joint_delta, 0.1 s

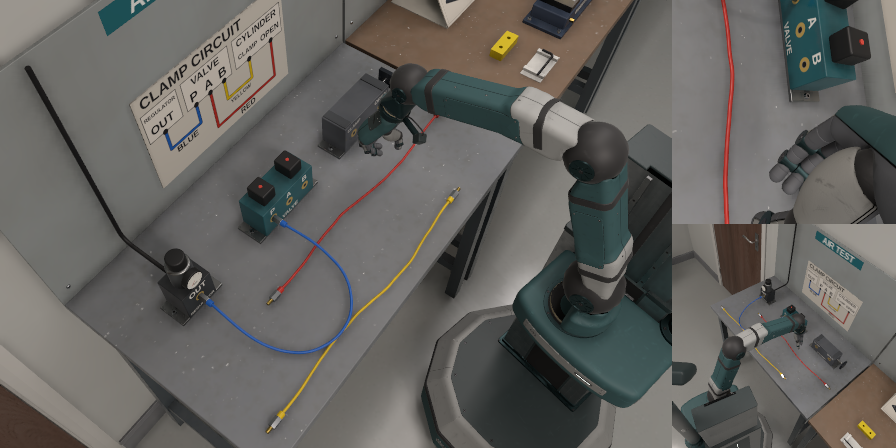R joints 79 13 94 54 -44, 147 -501 127, -44 6 -90, 69 -62 -38, 27, tips 15 25 124, 21 68 125, 4 68 125. Torso joints 482. Base. Camera 810 115 1238, -34 -41 -85, -76 65 -1

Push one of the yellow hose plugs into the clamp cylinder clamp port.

R500501499500501501t500500500i500500500m500501500 B469499559
